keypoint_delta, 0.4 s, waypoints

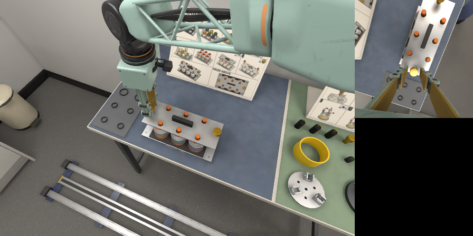R -100 566 390, 0 100 0, -19 0 -98, 44. Base. Camera 680, 0 86 52, 100 0 0

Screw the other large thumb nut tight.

R500500500492500459508500541
